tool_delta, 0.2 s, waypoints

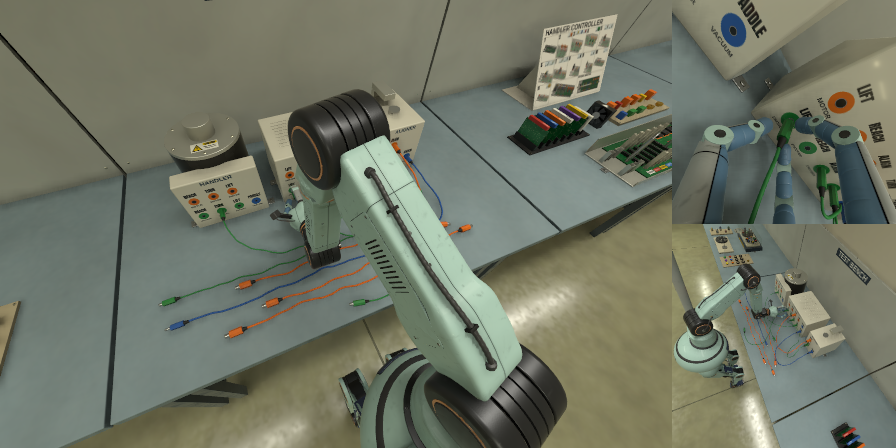R -126 621 534, -37 25 90, 75 -48 45, 30, tips 0 -23 146, 20 12 147, -20 12 147. Base. Head -22 55. Camera 669, 0 82 57, 100 0 0

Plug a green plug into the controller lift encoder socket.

R500500500499501500494t500505500i496497500m505497500 B500500500
